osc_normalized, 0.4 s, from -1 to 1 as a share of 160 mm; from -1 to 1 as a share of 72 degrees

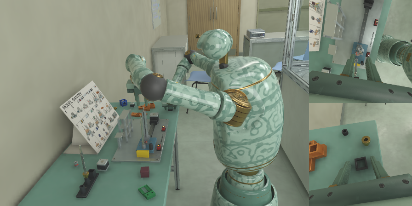R 422 -459 14, 10 -69 -72, -99 -15 0, 52. L 500 19 246, 0 -22 -98, -100 0 0, 28. Base. Camera 234 1140 704, 17 -91 -37, -99 -15 -8

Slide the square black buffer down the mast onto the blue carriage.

[-0.003, -0.002, 0.002, 0.000, 0.000, 0.000, 0.53, 0.003, -0.001, 0.006, 0.000, 0.000, 0.000, 0.49, 0.000, 0.000, 0.000]
